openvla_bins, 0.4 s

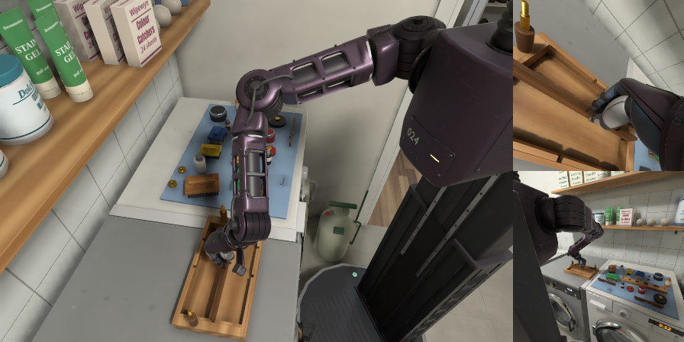R -78 219 763, 15 67 73, -94 -13 32, 1, tips 12 31 104, 21 43 106, 5 46 105, -8 36 47, -18 35 43. Base. Camera 1603, -1 -69 -72

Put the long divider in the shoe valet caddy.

130 130 128 132 114 139 0 128 128 128 128 128 128 128 128 128 128 128 128 128 128 128 128 128 128
